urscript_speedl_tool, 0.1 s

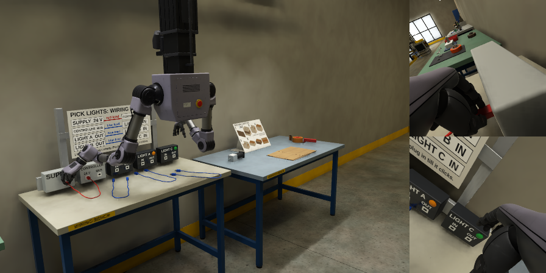R -196 434 2300, 0 100 0, -68 0 73, 96, tips 15 -12 123, 26 105 124, 5 106 125, -16 106 122, -40 102 103. L -839 609 1824, -27 96 10, 66 10 74, 7, tips 14 -35 124, 21 -59 126, 5 -55 126, -12 -43 55, -28 -40 50. Base. Camera 677, -1 19 98, 100 3 0

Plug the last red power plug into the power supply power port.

speedl(in_tool([0.000, 0.000, 0.000, 0.00, 0.00, 0.00]), a=5) # right
rq_move(0) # right
set_thumb([0.000, 0.000, 0.000]) # right
set_index([0.000, 0.000, 0.000]) # right
set_middle([0.000, 0.000, 0.000]) # right
set_ring([0.000, 0.000, 0.000]) # right
set_little([0.000, 0.000, 0.000]) # right
speedl(in_tool([-0.043, -0.019, 0.012, 0.02, -0.13, -0.02]), a=5) # left
rq_move(255) # left
set_thumb([0.000, 0.000, 0.000]) # left
set_index([0.000, 0.000, 0.000]) # left
set_middle([0.000, 0.000, 0.000]) # left
set_ring([0.000, 0.000, 0.000]) # left
set_little([0.000, 0.000, 0.000]) # left
set_base([0.003, -0.001, -0.01])
